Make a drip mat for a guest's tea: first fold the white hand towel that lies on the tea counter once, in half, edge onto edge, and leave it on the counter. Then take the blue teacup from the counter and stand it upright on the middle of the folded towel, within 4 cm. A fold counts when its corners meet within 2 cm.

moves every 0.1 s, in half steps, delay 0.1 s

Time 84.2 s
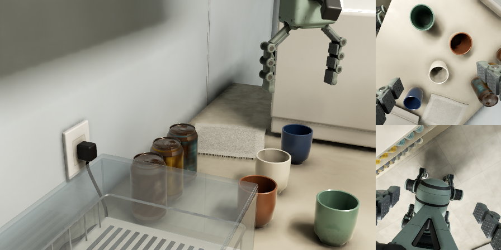C522 R675566502500600500593500538116e758524504 L547558445500600500407500462116e630515439

hold
L499502510501502498500
L500504526503504500487
L499512548507510501500
L501520571511514499475
L501530587513516497500e491510514
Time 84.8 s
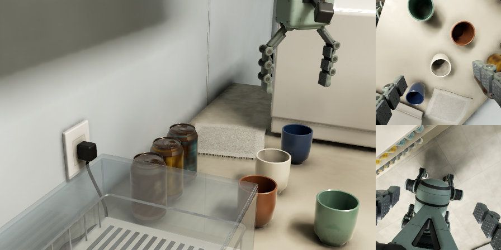C522 R675566502500600500593500538116e758524504 L547560453500600504405502468101e630516440

L500536591514518499482e490512515
L498538590514516499500e490514518
L500540591513516500479e489514519
L498542590514516502500
L500544588516516500481
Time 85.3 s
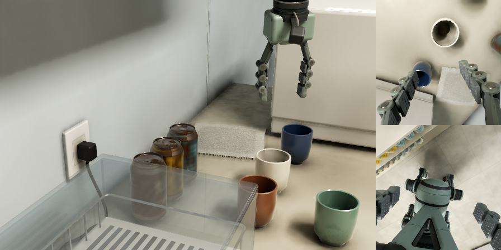C522 R675566502500600500593500538116e758524504 L547571478503599515401506484065e627520446

L500546588516516500500
L499546585514516502484
L498548584515516504500e491530536
L498550584516516503490e493538546
L499552585516516503500e491540545
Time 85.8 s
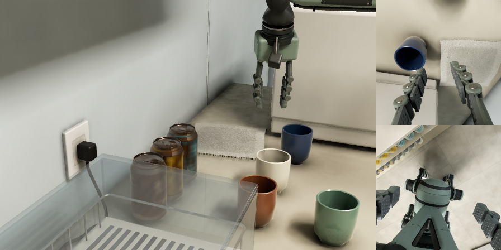C522 R675566502500600500593500538116e758524504 L546584502505596528400506500041e623527454

L499554582515516504500e491542542
L499558577515516504500e491542539
L499560570515516504500e492544538
L498556553513512503500e497540532
L498544530507508504500
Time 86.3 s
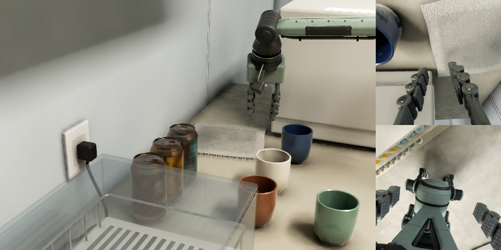C522 R675566502500600500593500538116e758524504 L546600523508592539401502516036e620539466

L500524513
L500508503502500501500
hold
hold
L502502501
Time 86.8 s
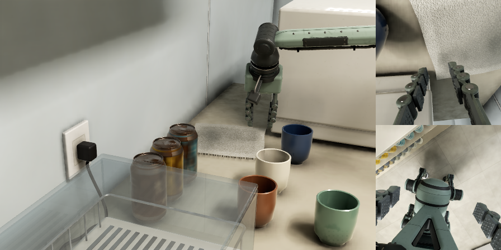C522 R675566502500600500593500538116e758524504 L546604526508591541402500518036e620543468

L503512505501502498500
L505522512
L504528511500502500500
L505526507
L503516503
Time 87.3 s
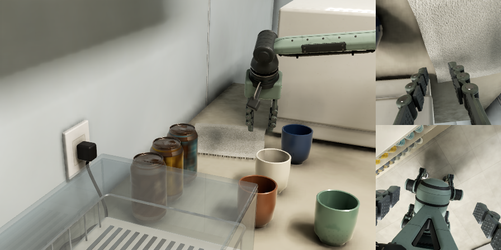C522 R675566502500600500593500538116e758524504 L547609528509591542402500520036e620545470

L500506500
hold
L500500500
hold
L500504500
L500510500
L500512500
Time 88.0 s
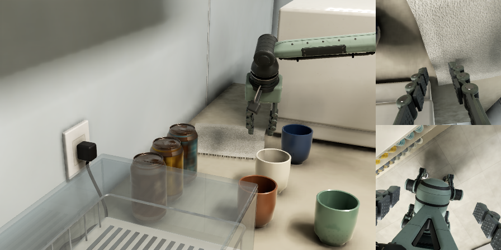C522 R675566502500600500593500538116e758524504 L547611528508591542402500520036e620545470

L500512500
L500510500
L500510500
L500510500e505510509
L499512502e507514514
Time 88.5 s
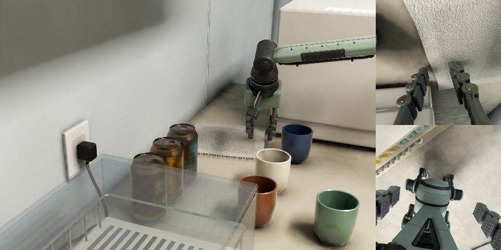C522 R675566502500600500593500538116e758524504 L547614528509591542402500520036e620546471

L499512502e504510508
L500512500
L500516500
L500500500
hold
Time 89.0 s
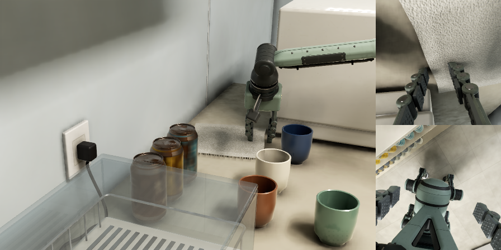C522 R676566502500600500593500538116e758524504 L547616528508590542402499520036e621548473

hold
L500502500
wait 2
L500504500
L500508500500500500489
L497508500
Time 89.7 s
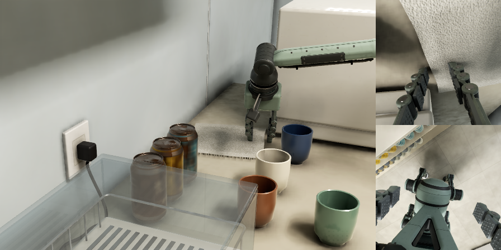C522 R675566502500600500593500538116e758524504 L547616528508590542402500520036e621548473

L493508502498500499478
L490508502
L490508502498500499490
L492508504500500497490
L492510504501500498492
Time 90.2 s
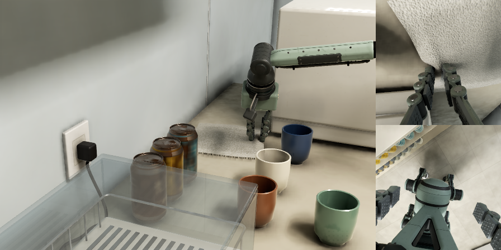C522 R675566502500600500593500538116e758524504 L545616529508591541402500520015e619550473

L492510501500500500491
L494510501498500499490
L496510502498498499491
hold
L500508500500500500495
